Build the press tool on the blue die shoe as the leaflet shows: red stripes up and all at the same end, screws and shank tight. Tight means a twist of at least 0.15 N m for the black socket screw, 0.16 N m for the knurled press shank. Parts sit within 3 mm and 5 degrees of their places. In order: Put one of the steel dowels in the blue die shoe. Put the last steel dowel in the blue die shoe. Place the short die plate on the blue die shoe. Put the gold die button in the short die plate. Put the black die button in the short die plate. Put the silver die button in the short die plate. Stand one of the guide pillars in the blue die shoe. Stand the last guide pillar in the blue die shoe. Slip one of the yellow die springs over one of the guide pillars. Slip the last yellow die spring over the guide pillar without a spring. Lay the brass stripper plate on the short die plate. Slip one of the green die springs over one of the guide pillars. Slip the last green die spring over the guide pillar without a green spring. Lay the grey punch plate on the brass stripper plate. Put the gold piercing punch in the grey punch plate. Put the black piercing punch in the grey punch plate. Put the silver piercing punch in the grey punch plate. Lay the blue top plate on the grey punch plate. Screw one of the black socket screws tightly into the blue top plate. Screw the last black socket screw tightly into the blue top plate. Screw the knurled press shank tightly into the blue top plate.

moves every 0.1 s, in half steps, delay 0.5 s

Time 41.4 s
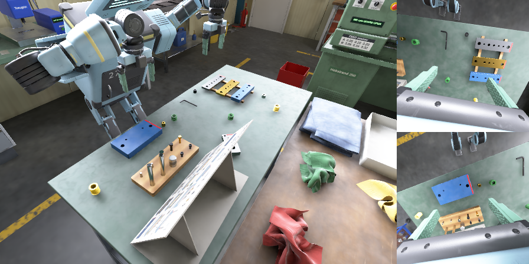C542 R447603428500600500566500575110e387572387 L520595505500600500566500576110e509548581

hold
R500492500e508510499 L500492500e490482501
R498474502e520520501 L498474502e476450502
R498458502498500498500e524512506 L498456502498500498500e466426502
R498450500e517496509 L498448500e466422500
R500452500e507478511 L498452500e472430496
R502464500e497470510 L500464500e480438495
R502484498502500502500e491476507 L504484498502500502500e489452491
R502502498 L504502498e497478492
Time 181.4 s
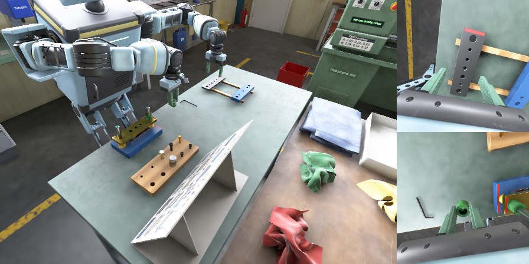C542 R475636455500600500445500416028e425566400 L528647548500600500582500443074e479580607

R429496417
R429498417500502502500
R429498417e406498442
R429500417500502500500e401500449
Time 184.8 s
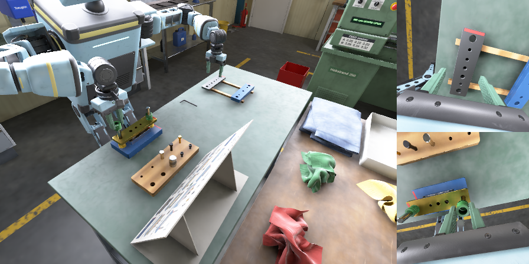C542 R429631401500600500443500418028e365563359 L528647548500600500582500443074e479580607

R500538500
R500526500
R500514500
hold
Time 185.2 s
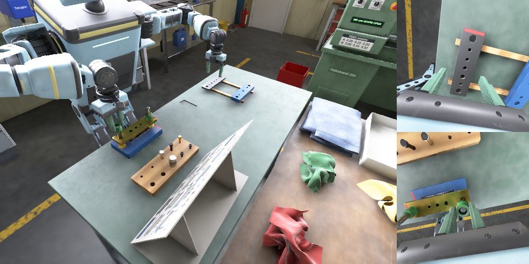C542 R429634401500600500443500418028e366565358 L528647548500600500582500443074e479580607

hold
hold
R500500500500500500515 L500504500
R500496500 L500510500
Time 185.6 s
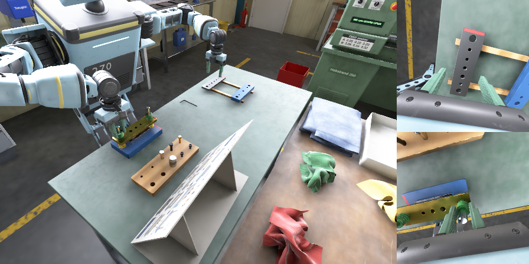C542 R429642401500600500443500418028e367569358 L528647548500600500582500443074e479580607

R500480500 L500516500
R498458498 L500518500
R493436491e478466503 L498512500
R485424479e466464504
R469432458e440478500
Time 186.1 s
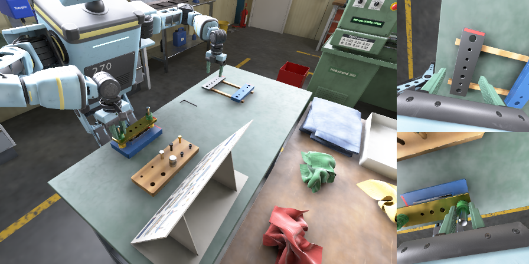C542 R429643401500600500443500418032e367569358 L528647548500600500582500443074e479580607

R452450437e418494499 L500500500
R441476424
R437496420
R439506418
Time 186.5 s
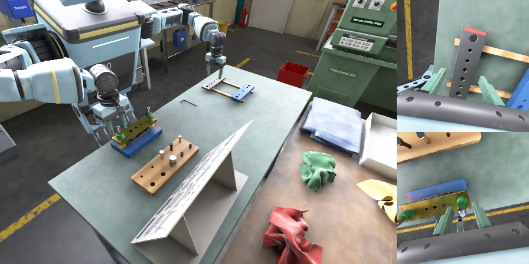C542 R429634400500600500443500418043e365565358 L528650548500600500582500443074e480580607

R439508418
R439508420
R445510426
R463522449
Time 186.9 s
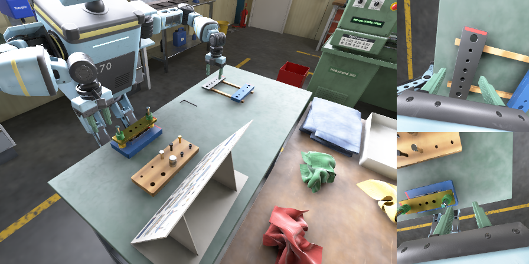C542 R419623388500600501443501418043e348564358 L528651548500600500582500443074e480580607

R482530475
R495522490
R498508498
hold
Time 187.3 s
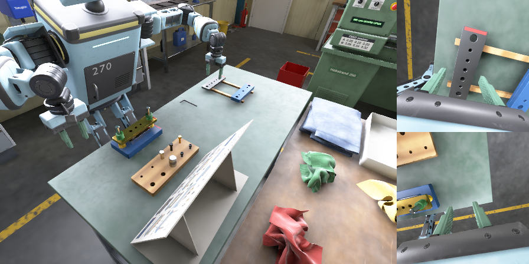C542 R404625368500600501443501418043e326572361 L528650548500600500582500443074e480580607

R500500500
L500502500
L504514498
L508526497
